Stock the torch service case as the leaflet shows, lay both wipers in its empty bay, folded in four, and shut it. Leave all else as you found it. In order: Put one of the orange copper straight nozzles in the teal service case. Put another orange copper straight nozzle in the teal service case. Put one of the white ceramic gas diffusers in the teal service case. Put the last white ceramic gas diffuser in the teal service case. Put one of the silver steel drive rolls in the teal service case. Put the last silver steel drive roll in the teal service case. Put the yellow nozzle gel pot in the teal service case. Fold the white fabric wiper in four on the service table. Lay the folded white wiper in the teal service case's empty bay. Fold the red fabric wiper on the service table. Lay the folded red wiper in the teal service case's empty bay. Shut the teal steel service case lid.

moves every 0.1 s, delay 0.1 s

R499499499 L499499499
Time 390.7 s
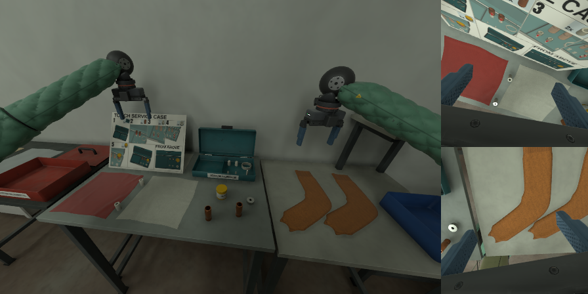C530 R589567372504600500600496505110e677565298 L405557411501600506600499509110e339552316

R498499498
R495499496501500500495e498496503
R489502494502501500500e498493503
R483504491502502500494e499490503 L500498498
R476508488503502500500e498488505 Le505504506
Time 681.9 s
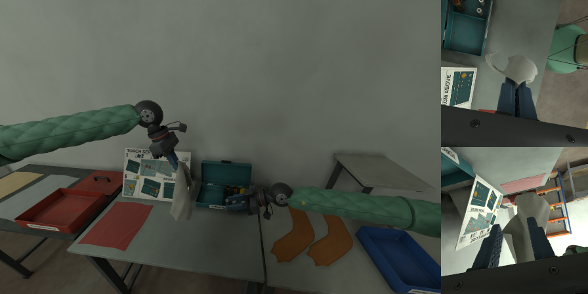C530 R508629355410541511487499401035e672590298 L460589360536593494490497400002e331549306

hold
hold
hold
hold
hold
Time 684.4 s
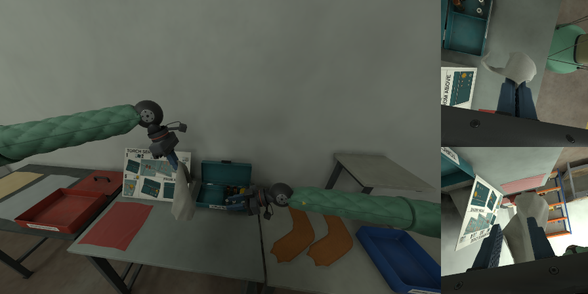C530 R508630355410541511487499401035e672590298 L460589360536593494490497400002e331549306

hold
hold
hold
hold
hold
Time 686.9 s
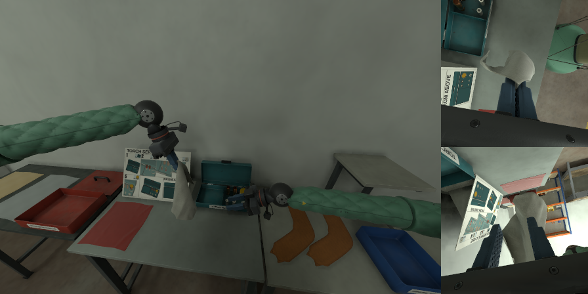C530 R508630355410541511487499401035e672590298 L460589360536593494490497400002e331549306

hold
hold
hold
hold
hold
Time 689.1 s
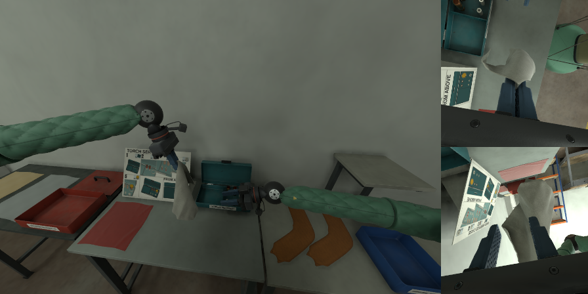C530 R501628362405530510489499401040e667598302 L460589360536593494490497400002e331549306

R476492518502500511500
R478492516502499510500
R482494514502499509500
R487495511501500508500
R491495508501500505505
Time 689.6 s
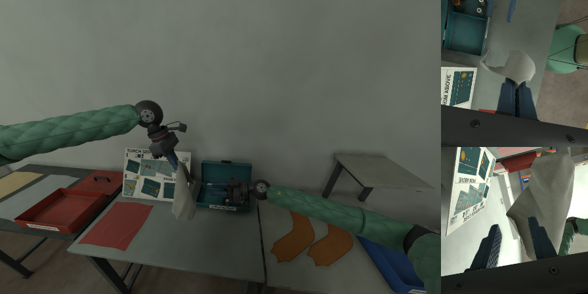C530 R489625371401512509491501400038e654620304 L460589360536593494490497400002e331549306

R495496504501500503500
R498497501
R499499500500500501497
hold
hold
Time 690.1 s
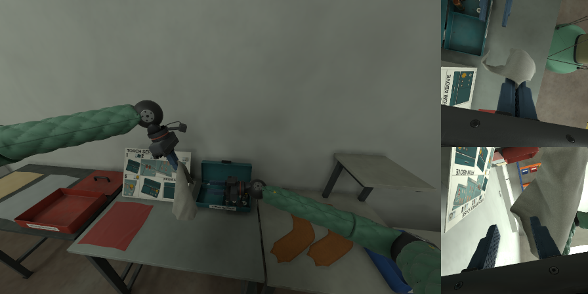C530 R487624374401507509491501400043e650627304 L460589360536593494490497400002e331549306

hold
hold
R501498498
hold
hold
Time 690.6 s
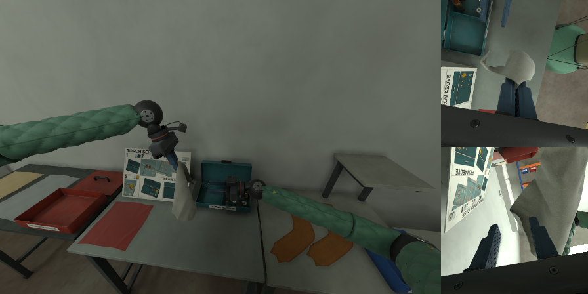C530 R487624374401506509491501400040e650627304 L460589360536593494490497400002e331549306

hold
R498498499500501500500
R496496499500503500497
R493494498500505499507
R491493497500506499504
R492494498500506499500
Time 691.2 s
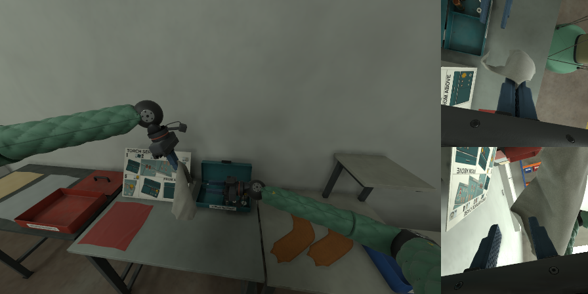C530 R485623374401507513487501401037e651623306 L460589360536593494490497400002e331549306

R494496499500505500500
R496495498500504500500
R493494496500503500500
R492493496500503500500
R493495497500503500500
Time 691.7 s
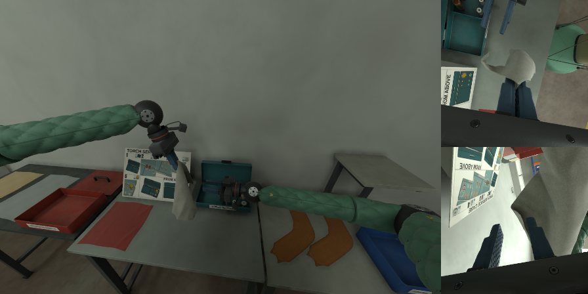C530 R482621374403507521479500402034e652605317 L460589360536593494490497400002e331549306

R494495498500504500497e491460524
R493495498500506499500
R491493498500507499507
R490496499499508499500
R487497500500506499500e480486519
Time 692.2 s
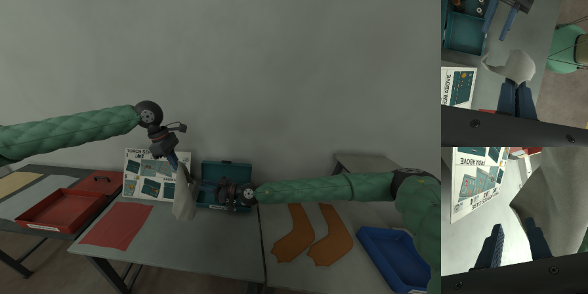C530 R478620373405507530470500405031e648580330 L460589360536593494490497400002e331549306

R484497503500504499500
R482498506
R482497507500501500503
R485498506
R488499504500500500496
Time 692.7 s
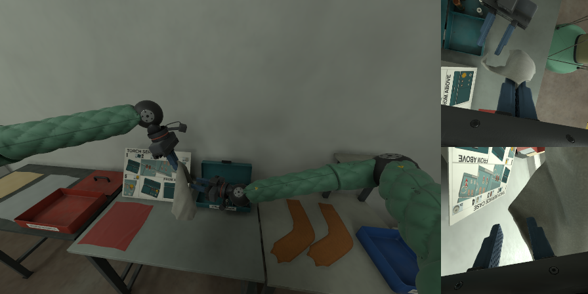C530 R470619375407508536464500407034e638574339 L460589360536593494490497400002e331549306

R492499503
R496499501
hold
hold
R501498499
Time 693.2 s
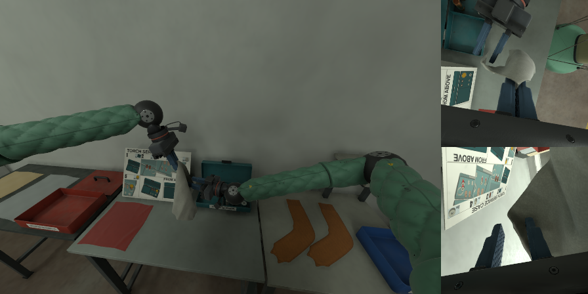C530 R465619378407508536464500407030e634574342 L460589360536593494490497400002e331549306

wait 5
R502498499
hold
hold
hold
hold
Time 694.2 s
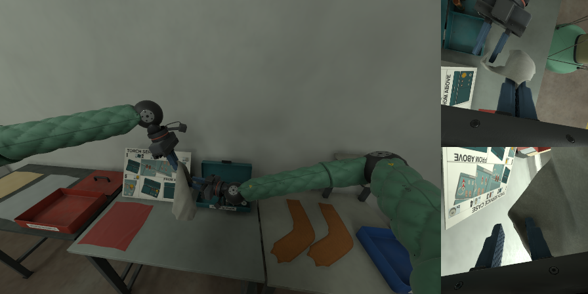C530 R465619378407508536463500407030e634574342 L460589360536593494490497400002e331549306

R501498498500500500470
hold
hold
hold
hold
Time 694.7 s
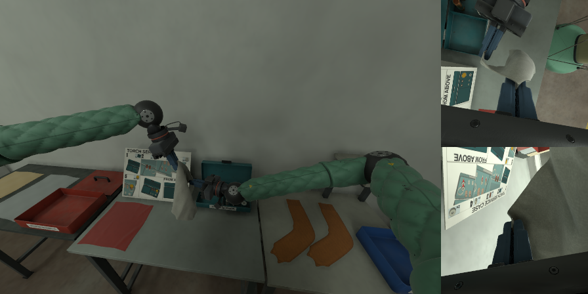C530 R466619378407508536463500407002e634574342 L460589360536593494490497400002e331549306

hold
hold
hold
hold
hold
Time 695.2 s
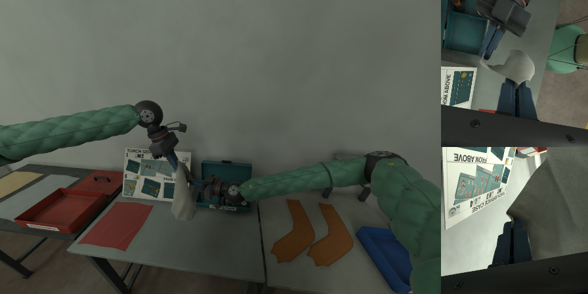C530 R466619378407508536463500407002e634574342 L460589360536593494490497400002e331549306

hold
hold
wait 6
R501499498500499500500 L502499499
R502499498500498499500 L502500499501500501500
R504499497500496497500 L503501499
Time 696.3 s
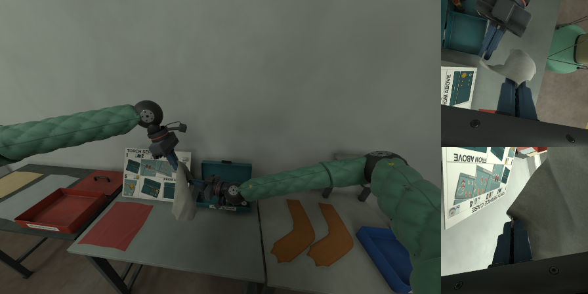C530 R466619378407508536464500407002e634574342 L460589360536593494490497400002e331549306

R506498495499495496500 L503501499500500502500
R507498494499493495500 L502502499500500502500
R509499492498490493500 L502503500500500502500
R511500491498488492500 L502504500501500502500
R512499491498488491500 L502504499501500503500
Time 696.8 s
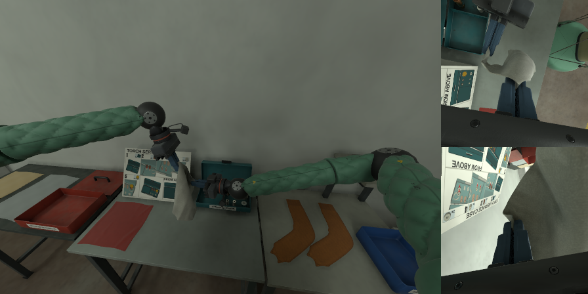C530 R468619375405516525474501403002e638569340 L461591360534594494491497400002e332549307

R512499490498488491500 L502504499501500503500
R512497490498488490500 L502504500500501503500
R514496490499489489500 L501505500500501503500
R516495490499490488500 L500506501501500503500
R517494490499491487500 L500506501501500503500
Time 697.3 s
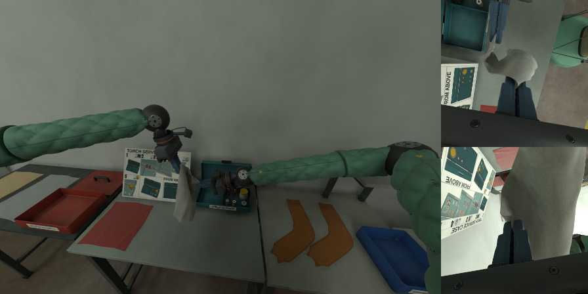C530 R474619372405531506493500400002e642561337 L461594361529595495490498401002e334549310

R518493490500492487500 L501506500501500504500
R519493491500492487500 L501506500501500504500
R518494491500493486500e498474499 L501506500500500503500
R517494491500496485500 L501505500500500503500
R515494492500501485500e488457500 L500505500501500503500
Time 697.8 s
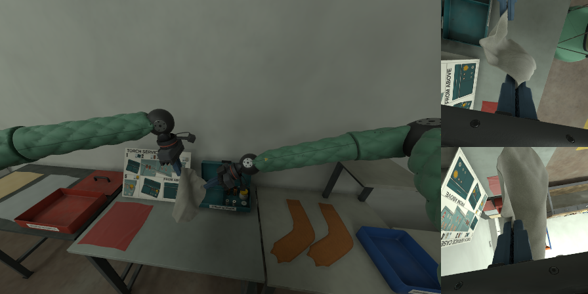C530 R484617367416554491509499400002e643542335 L461598362523597496490498400002e336549312

R513494492499503485500 L500505499501500502500
R512493492499503484500 L500505499500500502500
R512493494500503484500 L500505499500500503500
R513493494500504484500 L501506499501500503500
R514494494500504484500e476460498 L501505500501500503500
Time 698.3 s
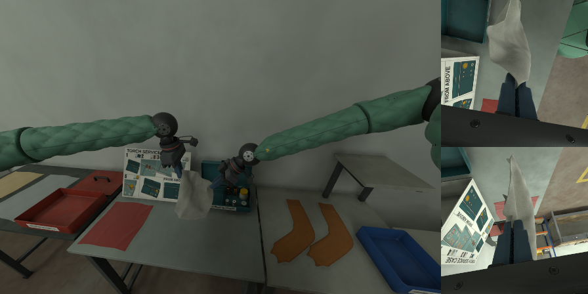C530 R491614364431572493505496400002e635513333 L461601362519598497491498400002e338549314

R515493494500504484500e482474499 L501505500
R516493494499503484500e488485500 L501505500500500502500
R517492494499503484500e491491500 L502505500500500503500
R517492493500504484500e493495501 L502504500501500503500
R516493492500504485500e493498503 L502504500501500503500
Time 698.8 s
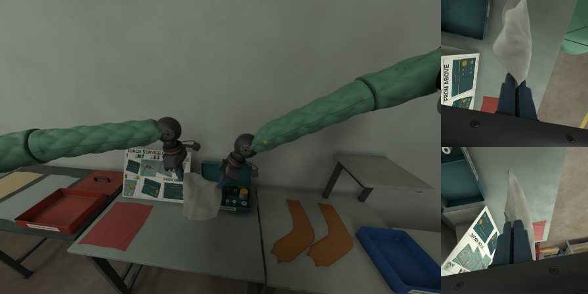C530 R500611361457590496496494400002e627496330 L461606363514599497491498400002e340550316

R514493492500503486500e493501505 L501504499
R512493493500503487500e493504506 L501504499500500502500
R510494494500503489500 L501504499500500502500
R508495495499502491500 L501503499
R506496496499501494500 L501501499501500501500
